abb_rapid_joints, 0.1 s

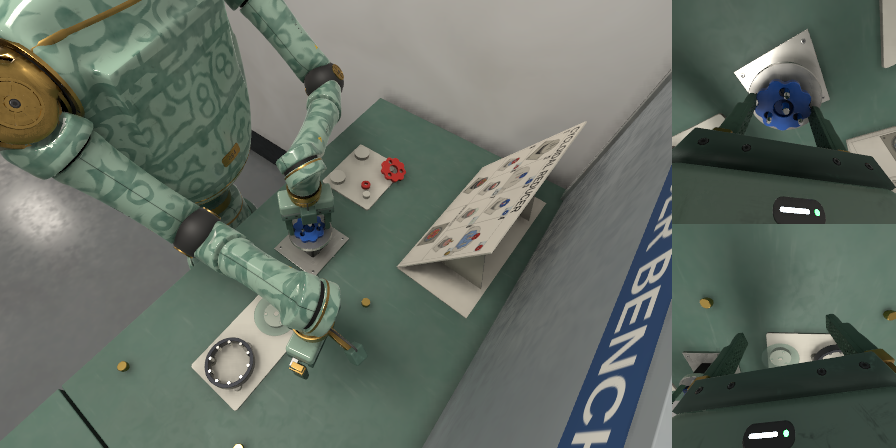R joints 30 -10 14 89 103 149 104, 473 -260 113, 0 0 -100, 0 -100 0, 110. L joints 44 7 -73 96 86 -126 67, 338 -25 92, 0 0 -100, 81 59 0, 73. Torso joints 437. Base. Camera 582 -405 806, -22 49 -84, 91 41 -1
T_ROB_R: MoveAbsJ [29.9,-9.7,14.1,89.4,103.3,148.6,104.3], vmax, fine, tool0;
T_ROB_R: g_MoveTo 110.0;
T_ROB_L: MoveAbsJ [44.3,6.6,-72.9,96.0,86.0,-125.7,67.0], vmax, fine, tool0;
T_ROB_L: g_MoveTo 72.9;
Set_torso [437.0];
Set_base [0.0,0.0,0.0];

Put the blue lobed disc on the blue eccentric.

T_ROB_L: MoveAbsJ [43.8,6.8,-72.9,95.6,84.8,-124.7,66.0], vmax, fine, tool0;
T_ROB_L: g_MoveTo 63.6;
